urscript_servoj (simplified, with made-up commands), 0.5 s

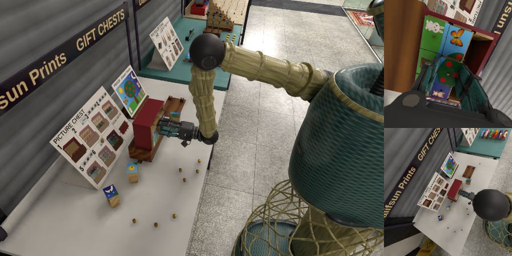R joints 113 -9 -9 126 18 98 105, 722 -298 155, 97 -22 0, 0 0 100, 45. Torso joints 705. Base. Camera 621 647 987, -3 -75 -66, -100 0 5
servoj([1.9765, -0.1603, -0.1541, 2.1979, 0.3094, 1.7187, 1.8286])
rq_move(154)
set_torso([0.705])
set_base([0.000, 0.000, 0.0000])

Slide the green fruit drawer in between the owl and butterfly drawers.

rq_move(120)
set_base([0.000, 0.000, 0.0002])
